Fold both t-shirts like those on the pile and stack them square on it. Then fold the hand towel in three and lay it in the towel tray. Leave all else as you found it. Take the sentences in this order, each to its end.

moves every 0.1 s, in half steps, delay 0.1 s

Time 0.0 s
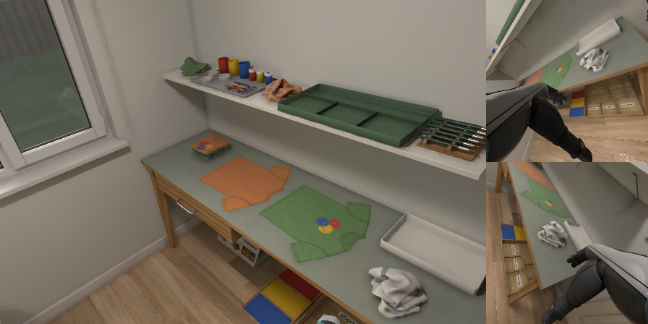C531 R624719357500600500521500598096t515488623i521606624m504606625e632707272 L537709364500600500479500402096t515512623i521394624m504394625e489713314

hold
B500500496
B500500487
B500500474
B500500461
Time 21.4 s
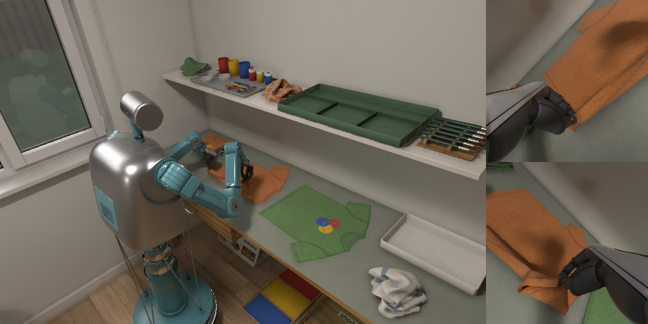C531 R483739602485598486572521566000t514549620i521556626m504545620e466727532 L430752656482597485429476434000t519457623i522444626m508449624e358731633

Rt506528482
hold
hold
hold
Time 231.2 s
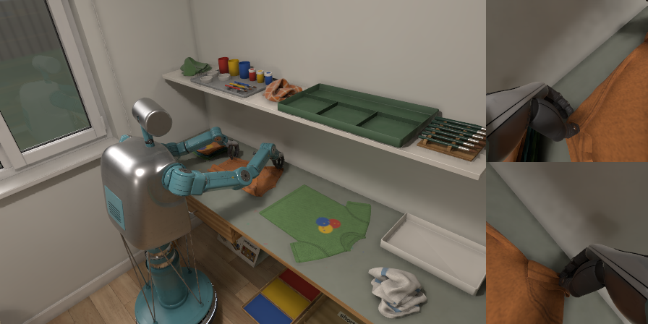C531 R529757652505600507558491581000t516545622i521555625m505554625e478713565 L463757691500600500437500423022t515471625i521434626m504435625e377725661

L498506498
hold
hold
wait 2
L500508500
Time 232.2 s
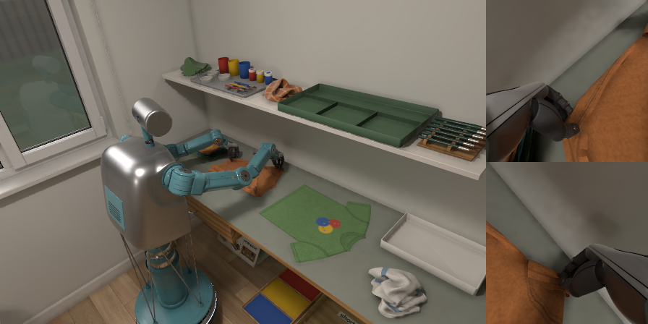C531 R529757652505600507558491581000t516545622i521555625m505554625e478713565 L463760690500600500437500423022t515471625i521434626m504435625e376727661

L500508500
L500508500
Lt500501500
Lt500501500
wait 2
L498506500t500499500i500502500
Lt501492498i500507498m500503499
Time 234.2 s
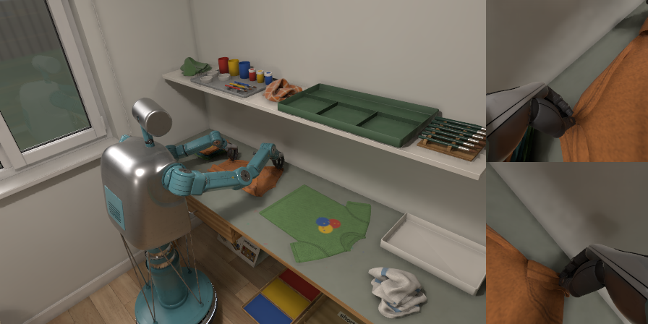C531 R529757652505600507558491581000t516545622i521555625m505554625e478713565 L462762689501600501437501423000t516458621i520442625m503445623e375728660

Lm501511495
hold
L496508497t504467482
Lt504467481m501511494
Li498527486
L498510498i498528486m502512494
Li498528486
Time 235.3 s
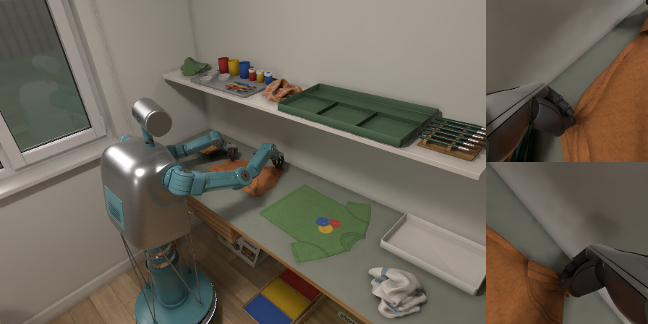C531 R529757652505600507558491581000t516545622i521555625m505554625e478713565 L462761689501600501437501423000t517458622i521443625m505445624e375728660

R485444493507504495500 L493488495507504497500
R474434487509504494500 L491482494507504493500t504466480
R460430476512506492500 L489482492510506490500
R447434467514506491500 L488484489514506489500
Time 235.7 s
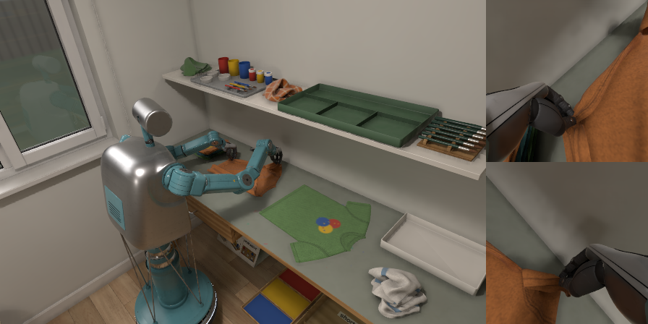C531 R526746651509599512559485579000t516545622i521555625m505554625e480716559 L461759688504600505435506424000t517458622i521443625m505446624e372730661

R432446454514504489500 L483486491517504487500
R421462444514504489500 L480490488517504485500
R422486438514506489500 L478496488515506485500
R429510437512506490500 L480498488515506485500
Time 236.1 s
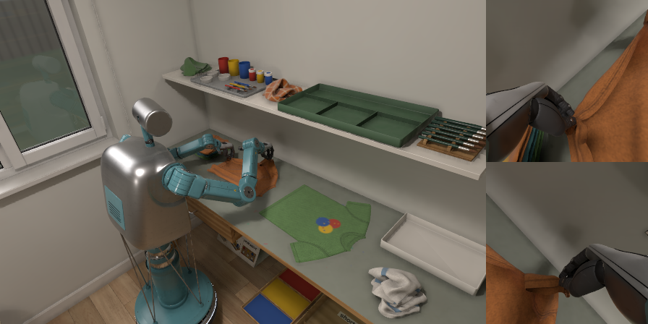C531 R513735642518596522560471575000t516545622i521555625m505554625e481726547 L458756686514598516434521428000t517458622i521443625m505446624e364734661

R436526441510504492500e479548431 L482500488515506485500
R444530444510504492500e477542432 L484504487515506487500
R450534452510504492500e473538440 L486506489510504490500
R455538461507504493500 L487506491508502491500
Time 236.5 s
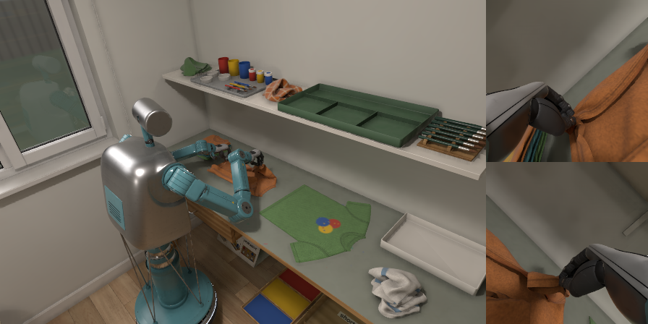C531 R499738629526592530560460569000t516545622i521555625m505554625e476736532 L454756684525593526434536434000t517458622i521443625m505446624e354738660

R461540470507504493500 L487508493508502491500
R466540475507504493500 L489510494507504493500
R477536481505504495500 L493510496505504495500
R486528487503502496500 L494508497505502497500
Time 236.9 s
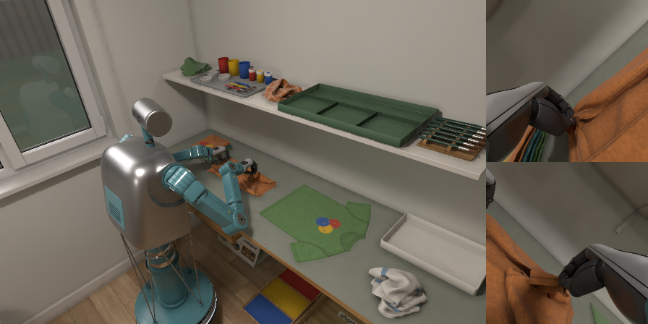C531 R491745622532588535560452565000t516545622i521555625m505554625e469744522 L452757683531590530435544438000t517457622i521443626m505445624e349740659

R495518495 L496506497
R498508498500500498500 L498502498500500498500
L500500500
R500500500
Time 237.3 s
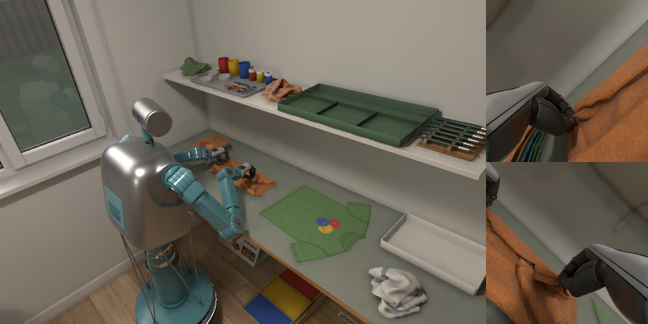C531 R489749621534587536559450563000t516545622i521555625m505554625e466745519 L451758682533589532435546440000t517457622i521443626m505445624e347741658

hold
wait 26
R493504496502500500500
R485510493502500498500 L500502502
R483512493503500496500
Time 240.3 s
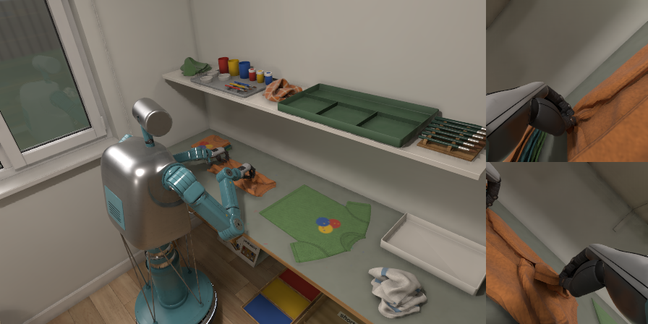C531 R488750620534586537559450563000t516545622i521555625m505554625e466746519 L451758682534589532435546440000t517457622i521443626m505445624e347741658

R483510493 L500502502
R483510493502500498500
R483512491502500498500 L500500502
R489508494502500498500
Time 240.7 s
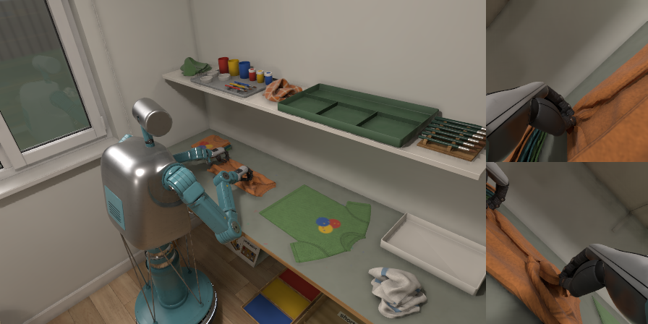C531 R485752619536585538558448562000t516545622i521555625m505554625e463748516 L451759683534589532435546440000t517457622i521443626m505445624e347741658

hold
hold
hold
R507486504498500502500
R513472509495500503500
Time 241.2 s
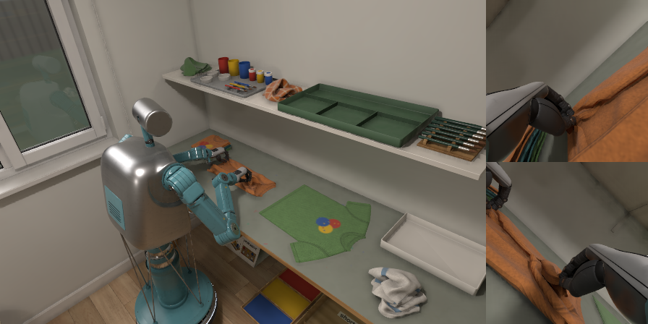C531 R484753618536585539558447562000t516545622i521555625m505554625e462748515 L451759683533589532435546440000t517457622i521443626m505445624e347741658

R518456514493500507500e532482537
R521446516492500509500e538476546
R521444516493500507500e535474548
R520448514495500505500 L500502500
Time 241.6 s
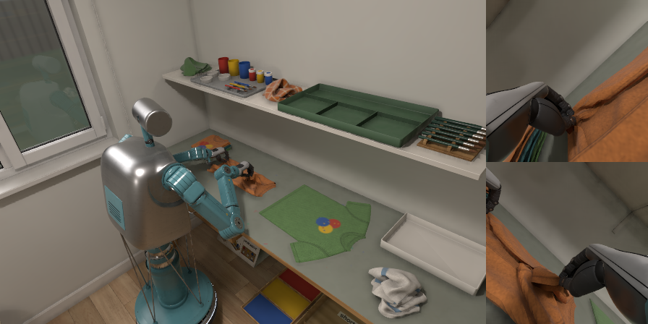C531 R487745621533588535560452564000t516545622i521555625m505554625e467745522 L451758683534589532435546440000t517457622i521443626m505445624e347741658

R514458511497500504500
R509470508498500502500
R505484505
hold
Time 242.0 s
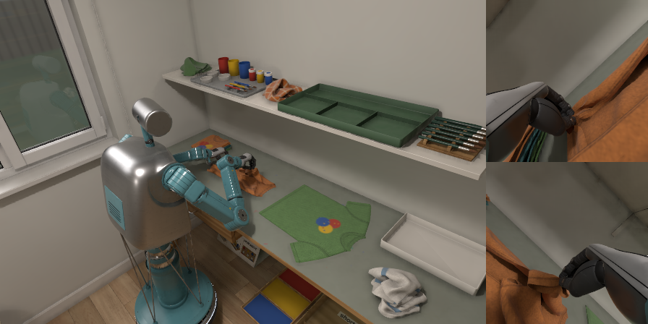C531 R490736623530590532561456565000t516545622i521555625m505554625e472741529 L451759683533589532435546440000t517457622i521443626m505445624e347741658

hold
R500500500
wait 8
R491514492
R482528486503502496500
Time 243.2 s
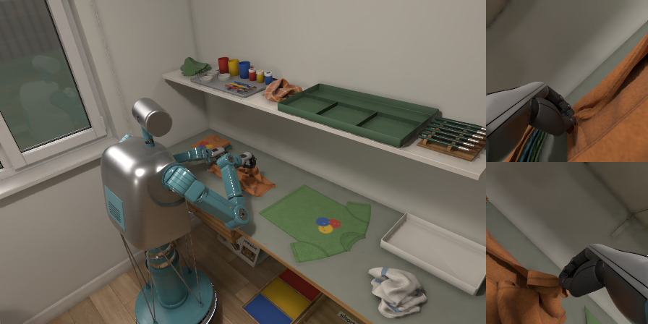C531 R490735623530590532561456565000t516545622i521555625m505554625e472741529 L451759683533589532435546440000t517457622i521443626m505445624e347741658

R477538483505502495500
R475544483507500493500
R476544485
R480542486505500497500
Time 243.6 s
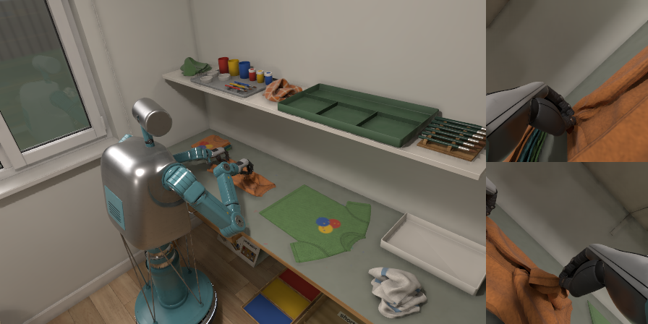C531 R486744620534587535560451563000t516545622i521555625m505554625e467745523 L451759683534589532435546440000t517457622i521443626m505445624e347741658

R486540489505500497500
R489538492503500496500
R493528495e491504482
R496520497502500498500e498500487
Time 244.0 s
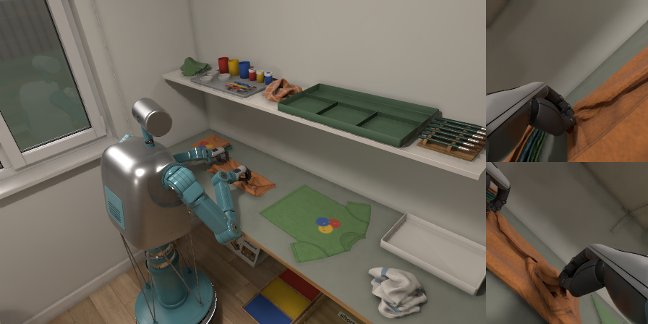C531 R483751618536586538559448562000t516545622i521555625m505554625e462748516 L451759683534589532435546440000t517457622i521443626m505445624e347741658

R500510498e500500492
R500504498500500500500
hold
hold
hold
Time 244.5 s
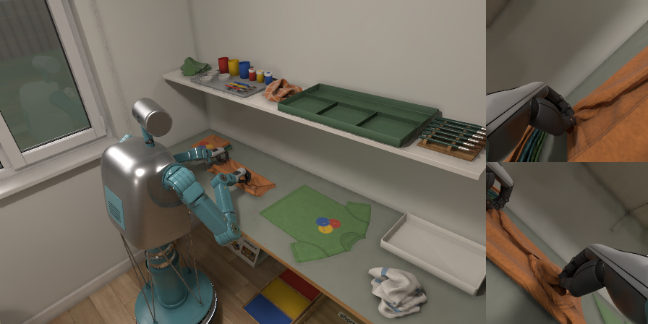C531 R483753617536585538559448562000t516545622i521555625m505554625e462748514 L451759683534589532435546440000t517457622i521443626m505445624e347741658

hold
R498498500t505532481 L498498500t503467481
R496494497t503522489i499481491m500492495 L498496498t502477489i499520491m499508497
R495494495t500500499i500498498m500503499 L496494497t499499499i500503498m499496500
R495494495t500492502i501502500m500504500 L494492497t497507502i498499500m499496501
R495492495t500485503i501508501m500509501 L494490497t496514502i497492500m500491500
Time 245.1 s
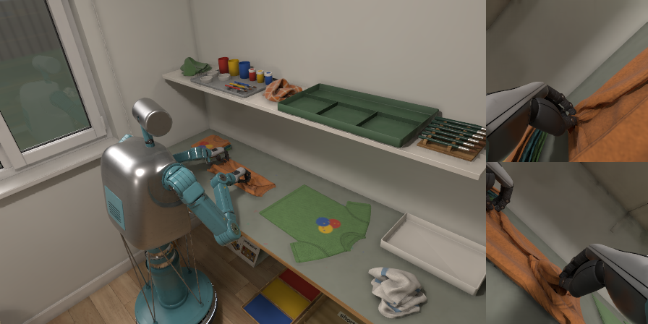C531 R482752617536585538559448562000t515544622i520556625m504556624e462748514 L450758682534589532435546440001t517459622i524443625m504443625e346741658

R495490495t500478502i501515500m500514501 L496490499t498520502i497485500m500486501
Rt500485501i500512500m500511501 Lt499513500i499489500m500490500
R500498500t500493500i500506500m500506500 Lt500505500i500495500
hold
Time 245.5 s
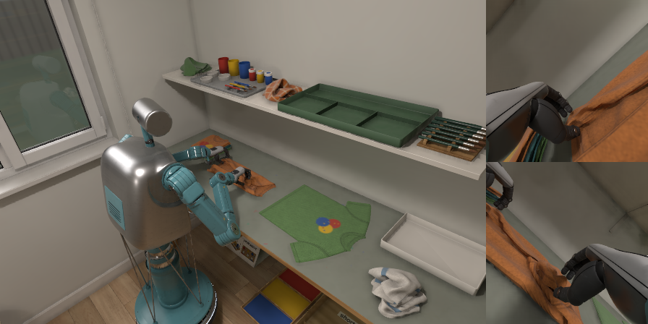C531 R481751616536585538559448562028t515525624i521568625m504568625e462748514 L450756682534589532435546440030t514476624i520431625m504431625e346740659

Rt500501500
Lm500501500
R500498500 L500498500m500500501
R498490498498500502500 L498492498500500502500
R497478495495500505500t500499500i500501500m500501500 L497480495497500504500t500501500i500499500m500499500e504488513
R497466493493500507500 L493464493495500505500
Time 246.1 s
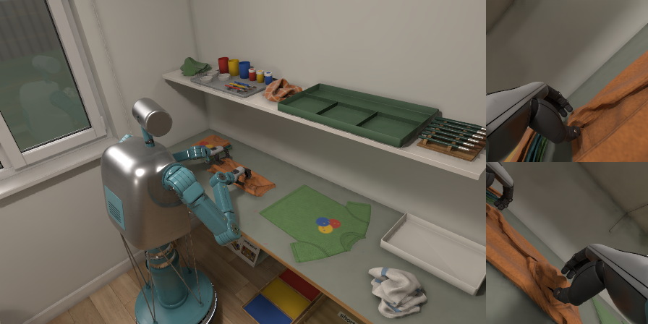C531 R481750616536586537559448562030t515524624i521570625m504570625e462748514 L450756682533589532435546440031t515476624i521430625m504430626e346740659

R499458494490498510500 L490452490493502507500
R507452493486492511500 L492444488489510512500
R520448494483482513500t500499500m500501500 L494442487486518518500m500499500
R534448494481476513500 L500438480486526522500
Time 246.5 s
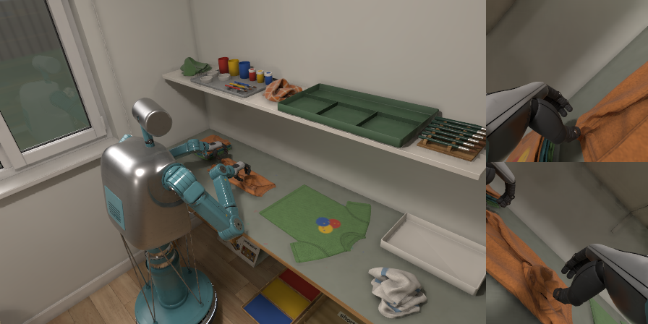C531 R481742614529590532561457567032t515523624i521570625m504570625e467745520 L448746680529592526431539439032t515477624i521429625m504429625e348736663

R544448492481474513500 L503436474486528522500
R546454493483478513500 L505440474486526518500
R542464492488482510500 L508450481489520514500
R527478495493488507500 L506470489492512509500
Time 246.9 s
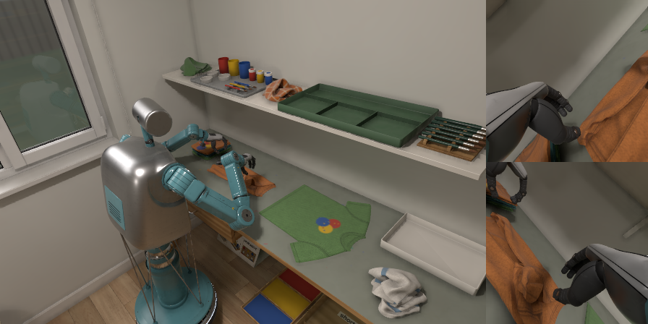C531 R489732612516596523551472581033t515523624i521571625m504571625e479735523 L448734674519597512416522451033t515477624i521429625m504429625e355727670

L503488494497504504500
hold
hold
hold
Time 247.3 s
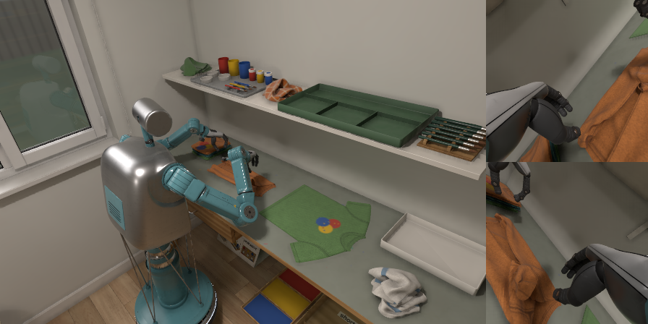C531 R492729612512597521547476585033t515523624i521571625m504571625e482731523 L448730673515598509413518455033t515477624i521429625m504429625e358724671

hold
R500500500
hold
R500502500
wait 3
R512496500500492500500 L508498481500506502500
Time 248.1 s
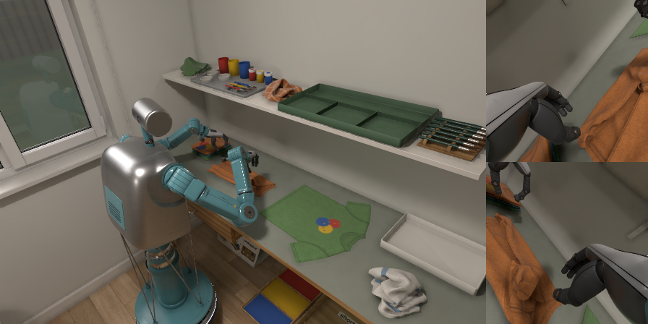C531 R492729612512597521547476585033t515523624i521571625m504571625e482731523 L448730673515598509413518454033t515477624i521429625m504429625e358724671

R524494503498482500500 L516496458499514504500
R536492503496472501500 L529492436499522504500
R542492506494466501500m500499500 L537490424497528504500m500501500
R544492506494464501500 L540492418497530506500e551488488
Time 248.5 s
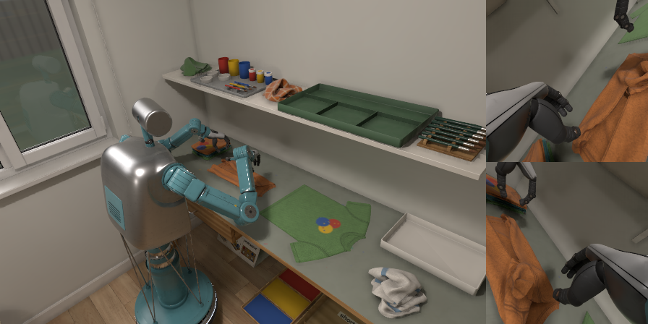C531 R496728612509597520537478590033t515523624i521571625m504571625e484729521 L451729665514599507409516463033t515477624i521429625m504429625e363723670

R542494504495462503500 L540496418499532506500
R538494503495462503500 L542496421499532504500
R534496505496462501500t500501500 L544496423497530504500
R529498506494462501500 L543498425497530506500
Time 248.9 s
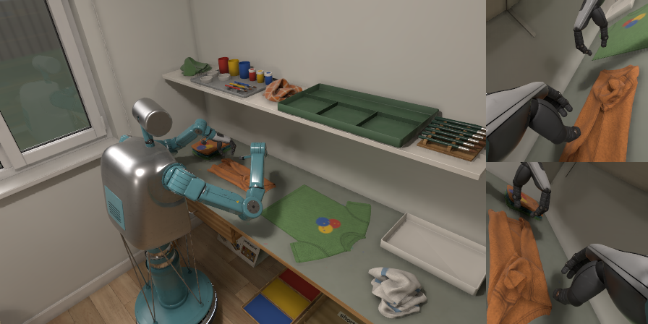C531 R505727613502598518511482598033t515523624i521571625m504570625e489722522 L460728648511599503402512484032t515477624i521429625m504429625e374721667

R527500507494464501500 L546500423499530506500
R523502509494466499500 L550502422499528504500
R517506509493468496500 L554506421499526504500
R517512509493468496500 L557514419499526504500
